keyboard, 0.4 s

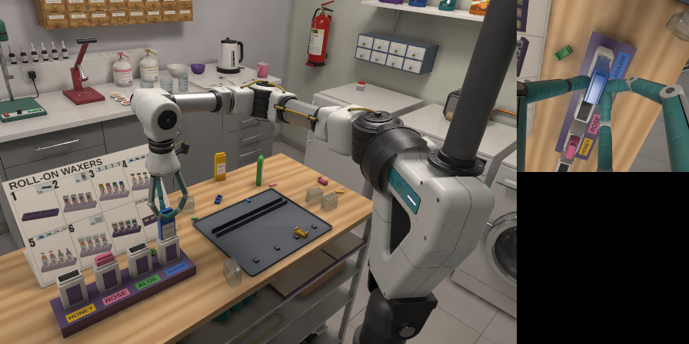R -210 608 809, -2 100 3, 48 4 -87, 11, tips 0 -23 199, 8 3 197, 0 4 198. Base. Camera 811, 3 49 87, 100 -6 0

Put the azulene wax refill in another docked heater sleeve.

> f10
